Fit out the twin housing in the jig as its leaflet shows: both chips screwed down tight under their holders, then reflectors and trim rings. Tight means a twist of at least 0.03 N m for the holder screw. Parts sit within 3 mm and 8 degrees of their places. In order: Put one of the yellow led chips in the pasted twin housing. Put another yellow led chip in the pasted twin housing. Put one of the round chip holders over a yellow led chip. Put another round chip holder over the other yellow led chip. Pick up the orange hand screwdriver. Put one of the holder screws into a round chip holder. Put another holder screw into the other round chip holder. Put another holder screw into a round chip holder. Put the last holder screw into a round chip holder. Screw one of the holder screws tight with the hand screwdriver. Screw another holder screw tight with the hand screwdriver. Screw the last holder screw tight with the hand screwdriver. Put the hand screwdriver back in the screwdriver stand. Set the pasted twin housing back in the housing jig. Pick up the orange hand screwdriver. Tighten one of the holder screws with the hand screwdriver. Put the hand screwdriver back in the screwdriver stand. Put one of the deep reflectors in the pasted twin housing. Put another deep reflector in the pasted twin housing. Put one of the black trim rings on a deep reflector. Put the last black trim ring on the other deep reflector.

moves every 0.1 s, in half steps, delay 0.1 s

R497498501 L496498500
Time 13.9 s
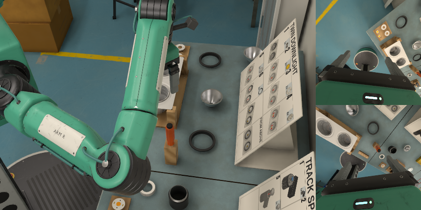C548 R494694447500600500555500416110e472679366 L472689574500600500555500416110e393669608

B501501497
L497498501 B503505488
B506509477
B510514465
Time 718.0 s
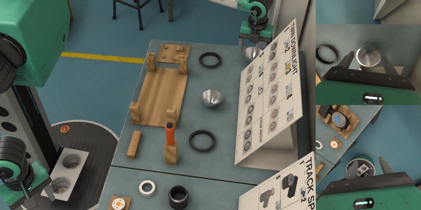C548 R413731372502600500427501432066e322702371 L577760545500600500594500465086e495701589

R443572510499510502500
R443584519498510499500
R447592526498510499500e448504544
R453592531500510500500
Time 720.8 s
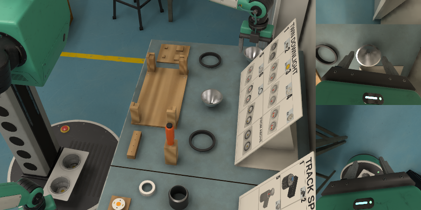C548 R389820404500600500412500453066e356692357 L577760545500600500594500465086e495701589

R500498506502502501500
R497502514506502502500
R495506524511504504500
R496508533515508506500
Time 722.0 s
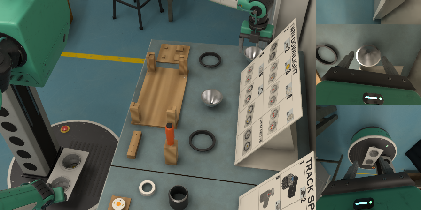C548 R390826433493589544402502481066e374701357 L578760545500600500594500465086e495701589

R536512600535544509500
R545514599532548511500e554566521
R551518599530554512500
R554524592525558512500e547578533
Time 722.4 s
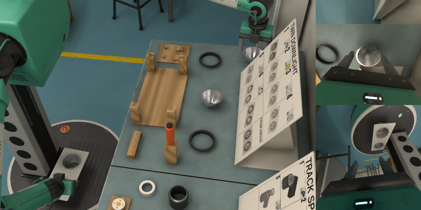C548 R398829454505576565401494514066e385713360 L578760545500600500594500465086e495701589

R553530585521562512500
R552538576516564515500
R543548566510564519500
R534556556503564520500e514586553
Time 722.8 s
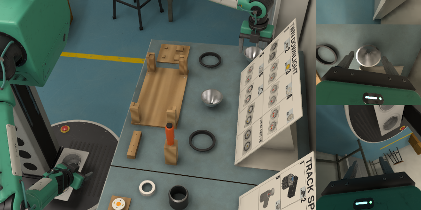C548 R410837471528568568419479554066e394730368 L578760545500600500594500465086e495701589

R520562548498564523500
R501568541492562525500e498584561
R485570537488558530500
R465566534485554533500e488574564
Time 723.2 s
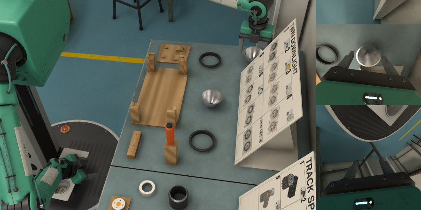C548 R413851481543576550456469584066e395749380 L578760545500600500594500465086e495701589

R451560532481548533500
R434556532480542535500e479564565
R428546530480536535500
R420536529480532535500e475548559
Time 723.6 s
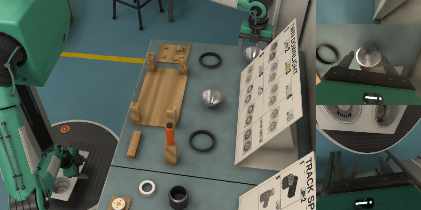C548 R401864488534590525494475597066e392764394 L578760545500600500594500465086e495701589

R420526529481526533500
R420518529483522532500
R430510526484518530500
R437506523487514527500e479524537
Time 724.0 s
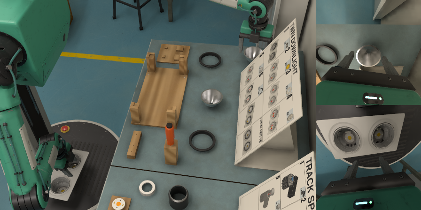C548 R385869494514599508517490598066e387773406 L578760545500600500594500465086e495701589

R450502519490510520500
R460498514492506514500
R476498508494504509500
R488500504
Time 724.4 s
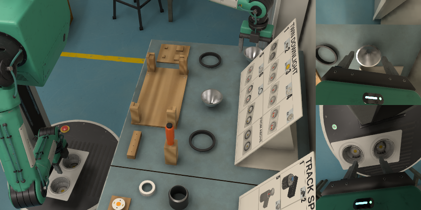C548 R375869497501600500524499597066e383777412 L577760545500600500594500465086e495701589

R496500500499500502500
hold
hold
hold
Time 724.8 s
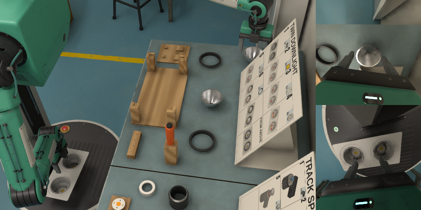C548 R374869497500600500524500597066e383777413 L578760545500600500594500465086e495701589

hold
hold
R501500498
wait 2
R500502500e502512494 Le501510496
R500508500
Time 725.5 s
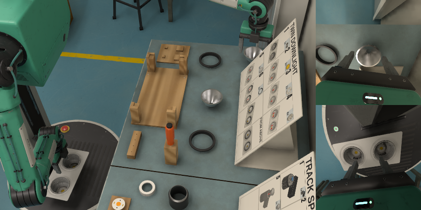C548 R374869497500600500524500597066e383777413 L578760545500600500594500465086e495701589

R498516499
R499524502
R500532500
R500534500
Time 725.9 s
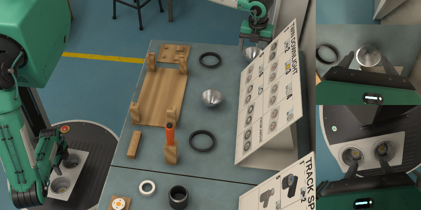C548 R375874497500600500524500597066e383779414 L577760545500600500594500465086e495702589

R498538499
R498538499
R500538500
R500536500
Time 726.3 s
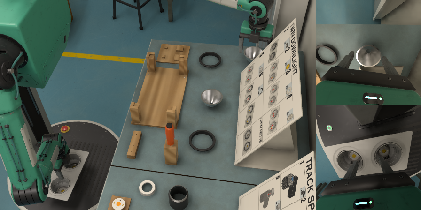C548 R375882497500600500524500597066e382781417 L578760545500600500594500465086e495702589

R499532502
R500526500
R500520500
R500510500
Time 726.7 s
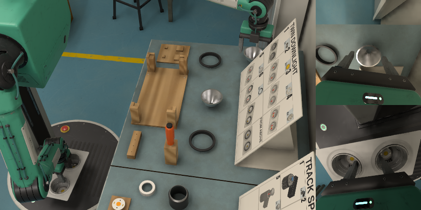C548 R375888497500600500524500597066e382782420 L578760545500600500594500465086e495702589

hold
hold
R498500499500500500460
R498500499500500500460
R500500500500500500460
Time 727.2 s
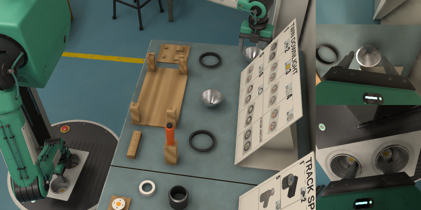C548 R375889497500600500524500597057e382782421 L578760545500600500594500465086e495702589

R500500500500500500490
R500500500500500500490
R500500500500500500490
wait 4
R500496500
R500494500
R497488501
R497482501
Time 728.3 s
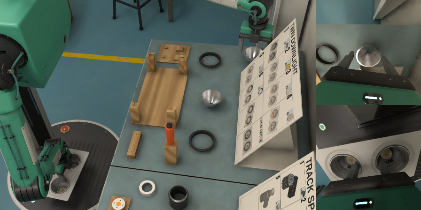C548 R375889497500600500524500597055e382782421 L578760545500600500594500465086e495702589

R499478502
R500476500
R500474500
R503478499
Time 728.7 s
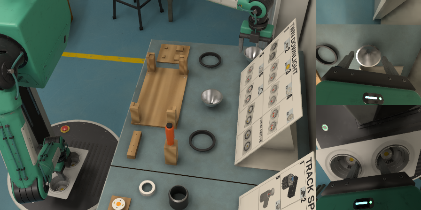C548 R375885497500600500524500597055e382782419 L578760545500600500594500465086e495702589

R504482500
R505486498
R503490499
R500494500
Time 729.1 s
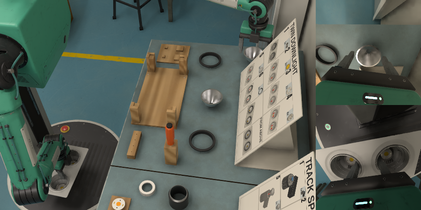C548 R376882497500600500524500597055e382781417 L578760545500600500594500465086e495702589

hold
hold
hold
R507484494e505508483 Le501510496
R515472489
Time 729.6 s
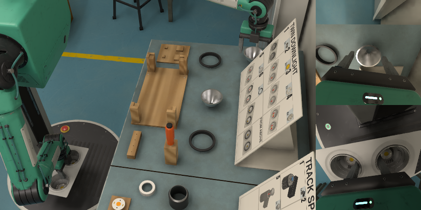C548 R376881497500600500524500597055e383781417 L578760545500600500594500465086e495702589

R521464485
R522462483
R523464475
R522462470
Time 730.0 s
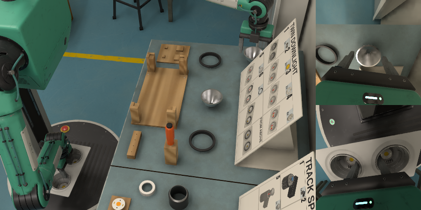C548 R380874493500600500524500597055e385780411 L578760545500600500594500465086e495703589

R521462463
R519462458
R519460452
R517460446
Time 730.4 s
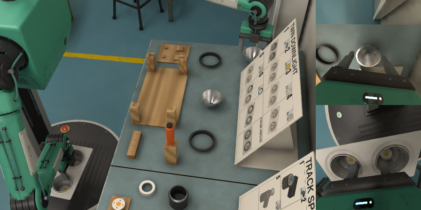C548 R385867485500600500524500597055e387774402 L578760545500600500594500465086e495703589

R513460439
R513460434
R512460432
R512458425
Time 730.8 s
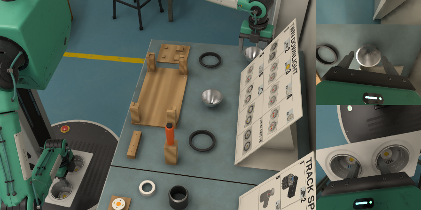C548 R388859472500600500524500597055e387765390 L578760545500600500594500465086e495703589

R509456422
R508454419
R507452421
R509450422
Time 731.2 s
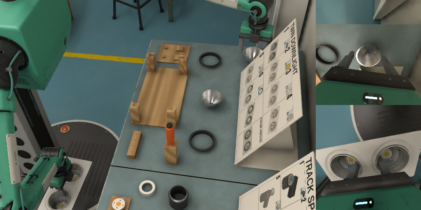C548 R390850455500600500524500597055e384751377 L578760545500600500594500465086e495703589

R508446424
R506442425
R506440425
R504438424
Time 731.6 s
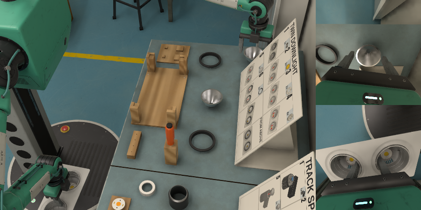C548 R392839439499600500524500597055e378734366 L578760545500600500594500465086e495703589

R502434423
R501432421
R499430420
R496430421
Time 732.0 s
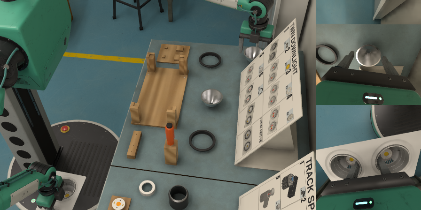C548 R393825422499600500524500597055e367712358 L578760545500600500594500465086e495703589

R496428428
R499426431
R498424433
R499424435e431418522
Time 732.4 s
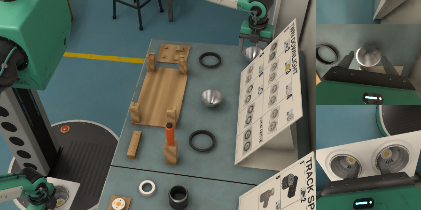C548 R393811407500600500524500597055e353690358 L577760545500600500594500465086e495703589

R501422442
R504420446
R503420449
R504416452
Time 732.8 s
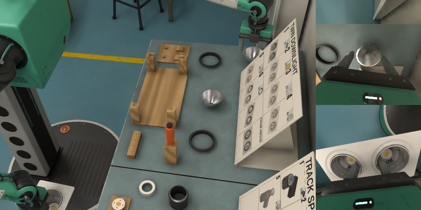C548 R393795394500600500524500597055e339673363 L577760545500600500594500465086e495702589

R503414454
R502412456
R503414460e461450545
R503414465
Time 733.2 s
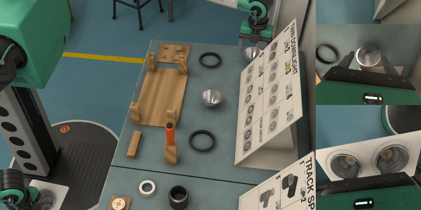C548 R394777384500600500524500597055e329659372 L577760545500600500594500465086e495702589

R505416470
R507418471
R508424473e475484527
R509426476
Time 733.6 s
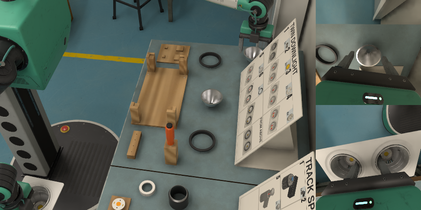C548 R395760377499600500524500597055e321650381 L577760545500600500594500465086e495703589

R513430484
R518436492
R525440497
R530442501
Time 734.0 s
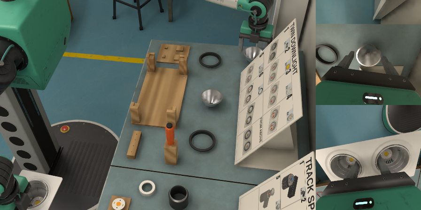C548 R399747374499600500524500597055e317648385 L577760545500600500594500465086e495703589

R532448506
R533450509
R532454511
R530458512
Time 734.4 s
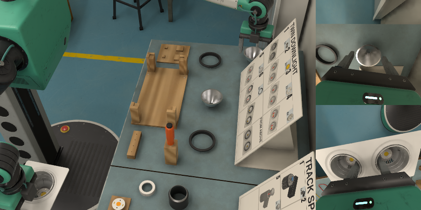C548 R406736375499600500524500597055e319648384 L577760545500600500594500465086e495703589

R528462511
R524468509
R514478508
hold
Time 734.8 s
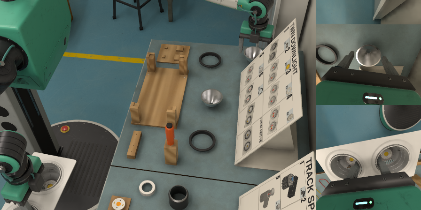C548 R412730377499600500524500597055e322649381 L578760545500600500594500465086e495703589

hold
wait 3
R499494504
hold
hold
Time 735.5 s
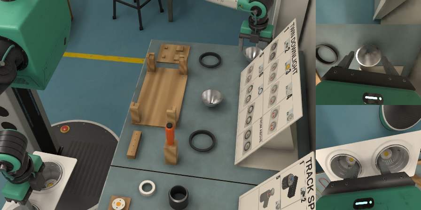C548 R412729377500600500524500597055e322650380 L578760545500600500594500465086e495703589

R499494504
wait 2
R502494505
R507492509
R514492514
R519492516
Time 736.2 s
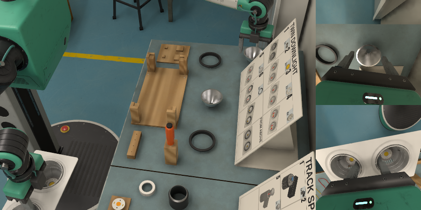C548 R413729378500600500525500597055e323650380 L577760545500600500594500465086e495703589

R522490520
R524490522
R527490525
R532490528
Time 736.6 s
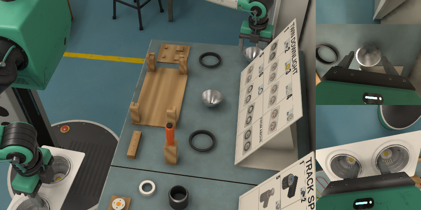C548 R418728381499600500524500597055e327652376 L578760545500600500594500465086e495703589

R534490533
R537490536
R537490538
R539488539
